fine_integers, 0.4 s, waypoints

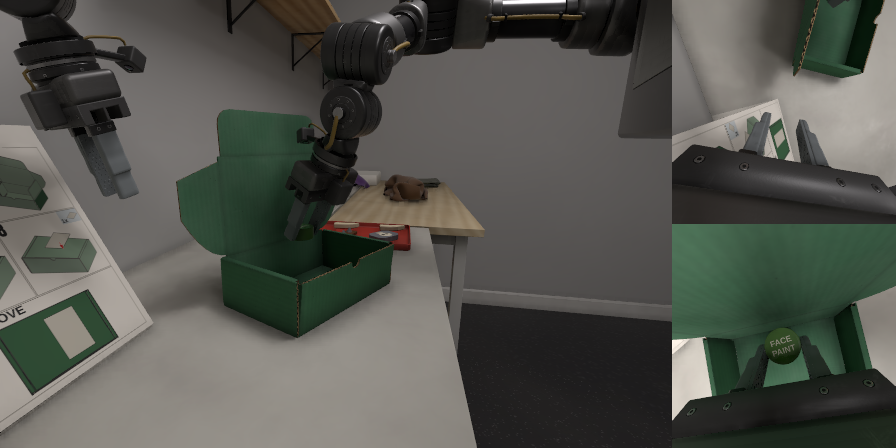R 568 36 905, 44 -4 -89, -14 -99 -2, 44. L 663 285 996, -7 -26 -96, -99 16 3, 36. Base. Camera 225 539 1052, 47 -85 -22, -87 -49 1
56781,3630,90455,30390,-2291,7187,4438,66309,28491,99641,18908,-22032,2250,3642,0,0,0

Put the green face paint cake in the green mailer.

56945,3229,83599,30362,-2219,7147,3846,66326,28540,99606,19060,-21944,2261,3642,24,0,12
